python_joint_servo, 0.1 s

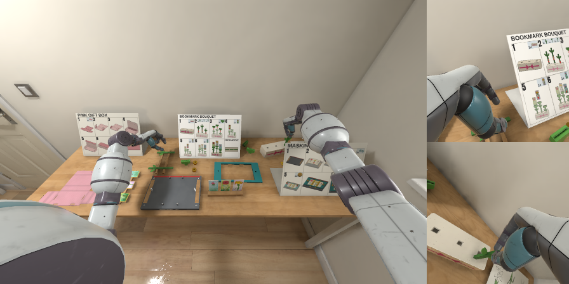R joints 72 13 -42 39 36 -58 -16, 982 -210 157, 4 -28 -96, 90 43 -9, 0, tips 22 49 153, 24 71 154, 9 56 79. L joints 15 27 28 92 55 -67 -5, 643 557 125, 28 -43 -86, -95 -26 -18, 18, tips 21 -31 153, 22 -85 155, 9 -54 93. Torso joints 563. Base. Head 19 42. Camera 114 27 751, 71 24 -66, 33 -95 0
right.servo_j([1.257, 0.227, -0.736, 0.680, 0.625, -1.019, -0.286])
right.gripper.move(0.000)
right.move_thumb(0.022, 0.049, 0.153)
right.move_index(0.024, 0.071, 0.154)
right.move_middle(0.009, 0.056, 0.079)
left.servo_j([0.264, 0.466, 0.496, 1.600, 0.960, -1.168, -0.079])
left.gripper.move(0.018)
left.move_thumb(0.021, -0.031, 0.153)
left.move_index(0.022, -0.085, 0.155)
left.move_middle(0.009, -0.054, 0.093)
torso.move(0.563)
base.move(0.000, 0.000, 0.000)
head.move(0.333, 0.727)

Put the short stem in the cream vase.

right.servo_j([1.257, 0.226, -0.736, 0.675, 0.626, -1.019, -0.288])
right.move_thumb(0.024, 0.061, 0.149)
right.move_index(0.026, 0.059, 0.150)
left.servo_j([0.320, 0.515, 0.515, 1.463, 0.955, -1.208, 0.006])
